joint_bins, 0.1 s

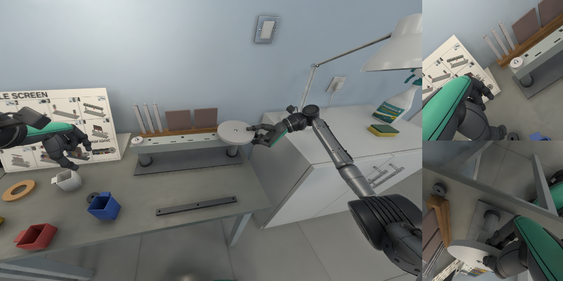R joints 49 38 -14 70 94 -93 113, 605 -235 134, 23 97 3, -11 5 -99, 6, tips 15 31 124, 25 51 126, 2 53 126, -10 43 56, -22 42 51. L joints 52 87 -32 128 71 -66 43, 482 297 194, 0 -7 -100, -100 2 0, 33, tips 15 -14 125, 15 -81 125, 6 -43 75, -9 -40 66, -21 -39 59. Torso joints 181. Base. Head -8 30. Camera 179 -13 492, 74 -12 -67, -14 -99 3

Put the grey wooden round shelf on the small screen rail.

128 128 128 127 128 128 127 0 127 127 128 128 128 128 128 128 128 128 128 128 128 128 128 128 128 128 128 128 128 128 88 128 128 128 128 128 128 128 128 128 128 128 128 128 128 128 128 128 128 128 128 128
